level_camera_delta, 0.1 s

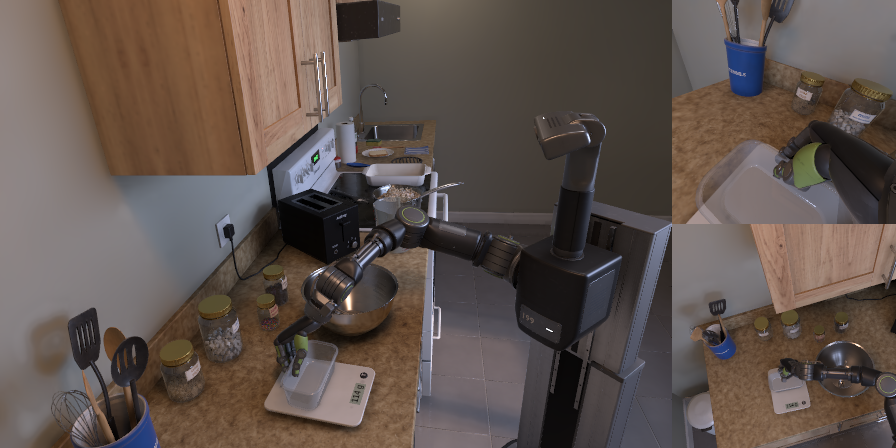R -151 688 749, 0 88 -48, -98 9 17, 0, tips 16 42 112, 24 58 112, 6 56 113, -11 54 111, -28 56 98. Camera 756, -3 41 91, 100 7 0

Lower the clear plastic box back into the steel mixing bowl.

R500477501500500500500t504522489i499490496m500496498r500496498l500500500
